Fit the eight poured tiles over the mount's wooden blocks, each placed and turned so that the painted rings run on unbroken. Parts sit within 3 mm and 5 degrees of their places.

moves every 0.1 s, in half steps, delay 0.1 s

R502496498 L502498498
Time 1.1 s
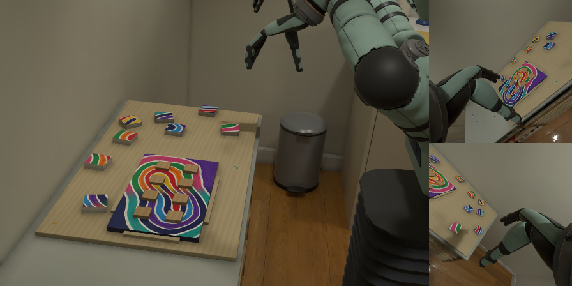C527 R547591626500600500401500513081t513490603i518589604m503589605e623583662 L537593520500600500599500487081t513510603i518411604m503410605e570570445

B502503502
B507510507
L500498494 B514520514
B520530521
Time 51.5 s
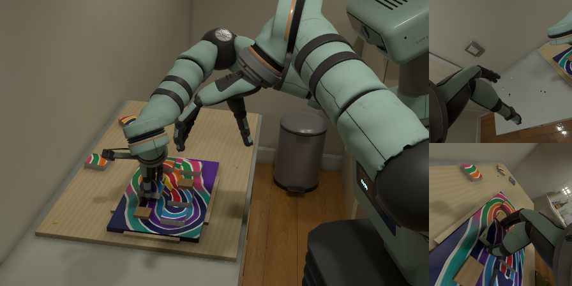C527 R477664512500600500513500599044t513511604i517567605m503568605e511594546 L507593432500600500599500514081t513510603i518411604m503410605e559570370

hold
Rt501521496i500487498m500492498
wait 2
R502506500500498500500
R504512502
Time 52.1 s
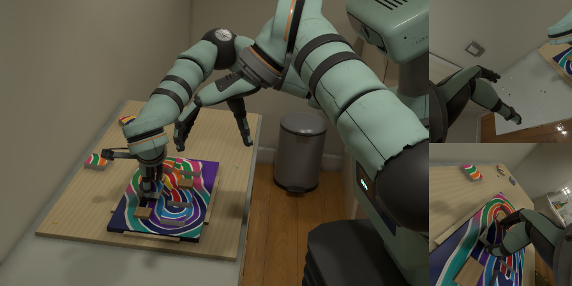C527 R477664512500600500513500599044t513511604i518567605m503568605e511594546 L507593432500600500599500514081t513510603i518411604m503410605e559570370

R502510504
R500506504
R500502500
R502500496
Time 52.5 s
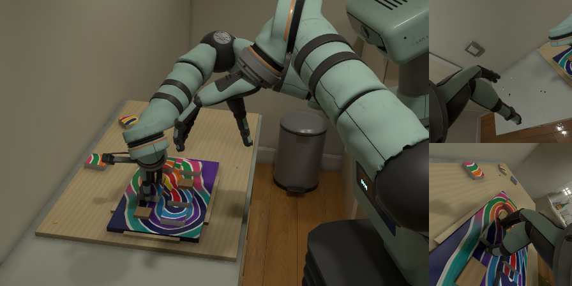C527 R477667513501600500512500599044t513511604i518567605m503568605e511596546 L507593432500600500599500514081t513510603i518411604m503410605e559570370

R506498496
R506498498
R506500500
R506500502
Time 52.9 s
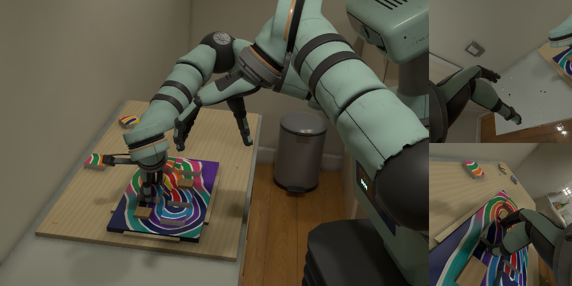C527 R477667512501600500513500599044t514511604i518568605m503568605e510596546 L507593433500600500599500514081t513510603i518411604m503410605e559570370

R502504502
R502506502
hold
R502504500
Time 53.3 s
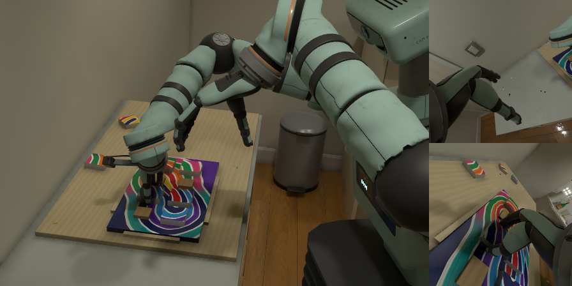C527 R477668512500600500512500599044t514511604i518568605m503568605e510597546 L507593432500600500599500514081t513510603i518411604m503410605e559570370

hold
hold
R502500500t500511499i500493499m500496499
R502498500t500501500i500500501m500499500
R502496500t500499500i500501500m500501500
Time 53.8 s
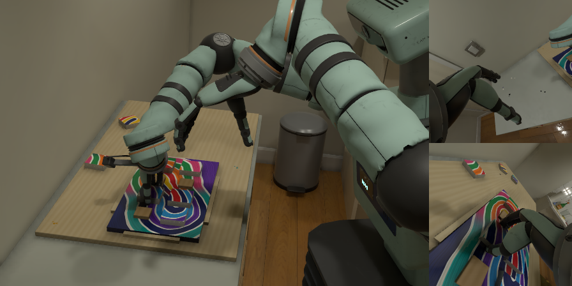C527 R477668512500600500512500599045t514511604i518568605m503569605e510597546 L507593432500600500599500514081t513510603i518411604m503410605e559570370

Rt500498500i500501500m500501500
Rt500498500i500502500m500502500
R502494500t500497500i500502500m500503500
R502492500t500495500i500505500m500505500
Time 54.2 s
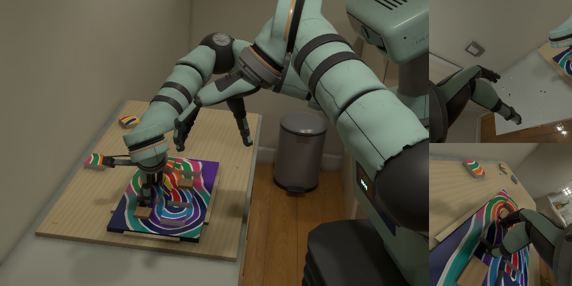C527 R477668512501600500512500599050t514508605i518571606m503571605e510597546 L507593433500600500599500514081t513510603i518411604m503410605e559570370

R502490500t499496500i500503500m500504500
R502482500m500502500
R502472502
R500466510500498502500
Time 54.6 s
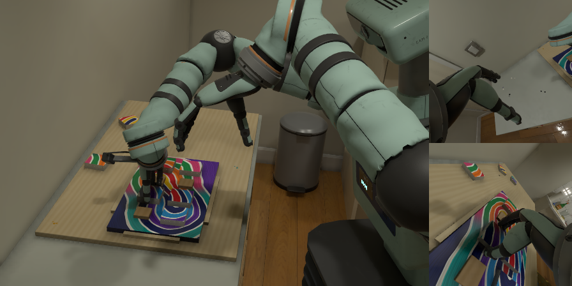C527 R477665512501600500512500599058t513504605i518574606m503575605e511595546 L507593432500600500599500514081t513510603i518411604m503410605e559570370

R496464524500496502500t500497500i500503500m500503500
R489472556500488500500t500495500i500505500m500505500
R480484588500482500500t500496500m500504500
R478494612500478500500
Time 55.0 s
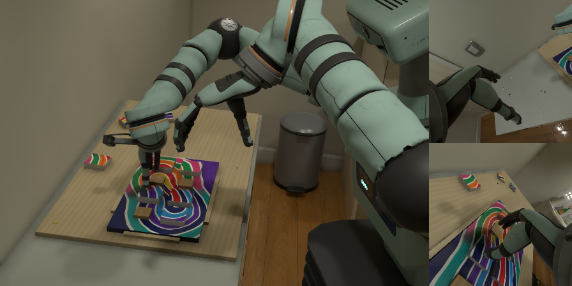C527 R474659521500600500506500600064t513501605i518577606m503578605e514590551 L507593432500600501599500514081t513510603i518411604m503410605e559570370

R476498626500474500500
R474498626500472500500
R472494623502474500500
R470494623502474500500
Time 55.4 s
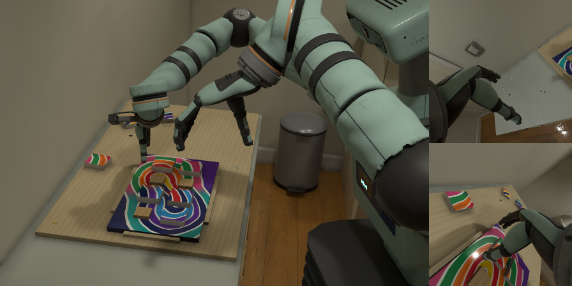C527 R468659549500600499486501599067t513500605i518579606m503579605e522588570 L507593433500600500599500514081t513510603i518411604m503410605e559570370

R468498625500472502500
R470498629500472502500
R472496631502474502500
R472498629502474502500
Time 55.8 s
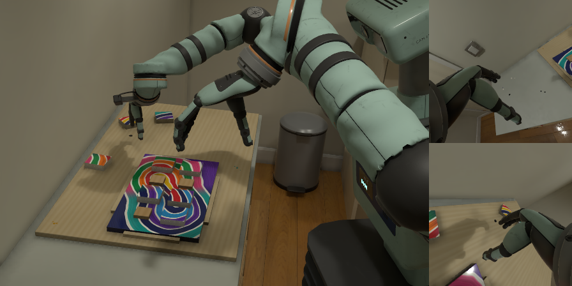C527 R461659577501600499466501594067t513500605i518579606m503579605e532590583 L507593433500600500599500514081t513510603i518411604m503410605e559570370

R470498625500474502500
R472504615500476502500
R478510598502478502500
R485514564502486504500
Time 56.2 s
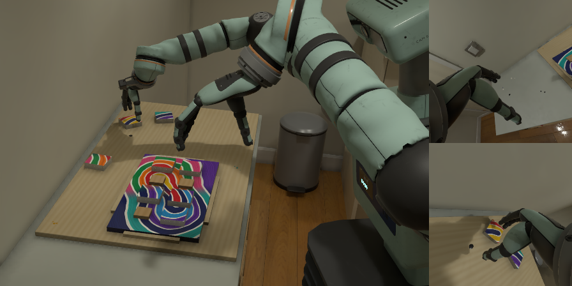C527 R454661604502600499449502586067t513500605i518579606m503579605e538595590 L507593433500600500599500514081t513510603i518411604m503410605e559570370

R493516528500494504500
R498510508
hold
hold
